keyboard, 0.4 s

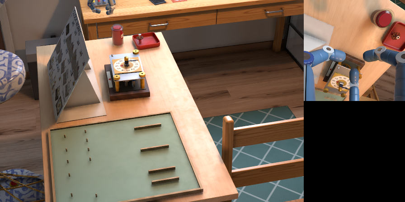R -216 972 1962, 0 100 0, 99 0 14, 34, tips 0 -25 133, 22 12 133, -21 12 133. Base. Camera 1183, -1 59 80, 100 2 0

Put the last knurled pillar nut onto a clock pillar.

> a82 r8 w35 q24 x1
